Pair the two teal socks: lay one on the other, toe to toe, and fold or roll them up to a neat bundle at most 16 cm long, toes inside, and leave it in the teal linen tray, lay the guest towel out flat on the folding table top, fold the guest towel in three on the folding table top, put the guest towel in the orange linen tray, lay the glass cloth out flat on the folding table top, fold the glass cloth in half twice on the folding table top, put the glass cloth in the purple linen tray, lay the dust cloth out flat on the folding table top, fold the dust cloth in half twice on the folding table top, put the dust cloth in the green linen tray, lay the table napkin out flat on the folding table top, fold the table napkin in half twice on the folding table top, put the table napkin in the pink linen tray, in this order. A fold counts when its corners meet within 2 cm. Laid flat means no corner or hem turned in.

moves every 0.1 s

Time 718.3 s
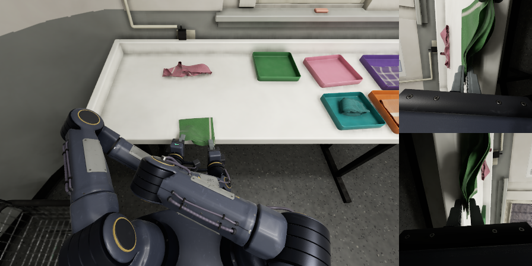C556 R511687363490524596497403524014e473610291 L481679366515531594495595469005e413616332 E500556

hold
R501500499500500501497
hold
R501500499500500500504
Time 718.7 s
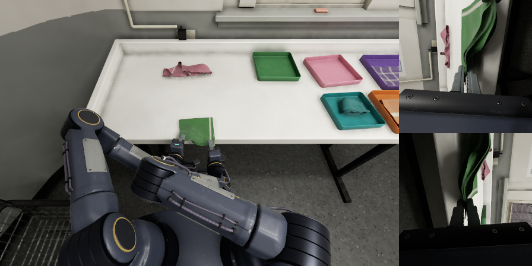C556 R511687363490524596498403524006e473610291 L481679366515531594495595469005e413616332 E500556

hold
hold
hold
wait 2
R501500500501500500497
